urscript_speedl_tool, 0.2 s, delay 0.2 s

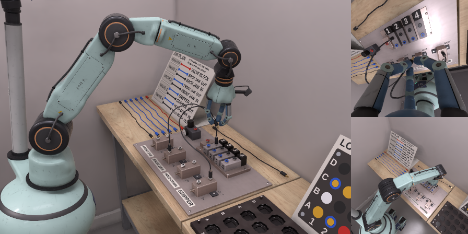R 142 550 1102, -7 99 14, -46 10 -88, 12, tips 0 -3 144, 16 10 146, -17 11 152. Camera 755, -1 44 90, 100 2 0

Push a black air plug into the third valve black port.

speedl(in_tool([0.034, -0.026, 0.045, 0.21, -0.21, 0.57]), a=5)
rq_move(254)
set_thumb([0.000, 0.000, 0.000])
set_index([0.000, 0.000, 0.000])
set_middle([0.000, 0.000, 0.000])
